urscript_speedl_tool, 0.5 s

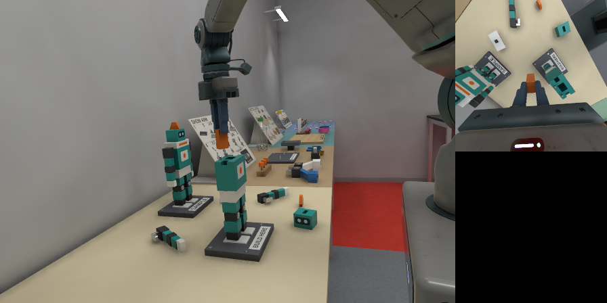R -23 65 719, -1 100 0, 57 0 -82, 17. Base. Camera 321, -2 17 99, 100 9 0

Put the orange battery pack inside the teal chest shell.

speedl(in_tool([-0.077, 0.143, -0.018, 0.00, -0.01, -1.03]), a=5)
rq_move(254)
set_base([0.000, 0.000, 0.000])
